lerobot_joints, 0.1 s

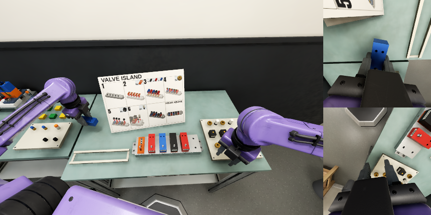R joints 134 55 56 137 -43 -91 -46, 343 -168 150, 0 0 -100, 57 82 0, 39. L joints 139 103 46 115 -56 -121 -30, 386 476 98, 1 0 -100, -100 -6 -1, 32. Torso joints 715. Base. Head 14 49. Camera 126 20 608, 64 16 -75, 25 -97 0
{"right_j1.pos": 134.0, "right_j2.pos": 55.4, "right_j3.pos": 56.4, "right_j4.pos": 136.8, "right_j5.pos": -43.3, "right_j6.pos": -91.4, "right_j7.pos": -46.3, "right_grip.pos": 41, "left_j1.pos": 139.5, "left_j2.pos": 103.2, "left_j3.pos": 45.8, "left_j4.pos": 114.7, "left_j5.pos": -56.0, "left_j6.pos": -121.1, "left_j7.pos": -29.7, "left_grip.pos": 34, "t1.pos": 714.6, "forward.pos": 0.0, "left.pos": 0.0, "turn_left.pos": 0.0, "pan.pos": 14.3, "tilt.pos": 48.6}

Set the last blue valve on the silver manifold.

{"right_j1.pos": 134.0, "right_j2.pos": 55.4, "right_j3.pos": 56.4, "right_j4.pos": 136.9, "right_j5.pos": -43.3, "right_j6.pos": -91.3, "right_j7.pos": -46.3, "right_grip.pos": 41, "left_j1.pos": 135.7, "left_j2.pos": 105.9, "left_j3.pos": 50.3, "left_j4.pos": 122.7, "left_j5.pos": -53.3, "left_j6.pos": -124.7, "left_j7.pos": -10.3, "left_grip.pos": 0, "t1.pos": 714.7, "forward.pos": 0.0, "left.pos": 0.0, "turn_left.pos": 0.0, "pan.pos": 14.2, "tilt.pos": 48.6}
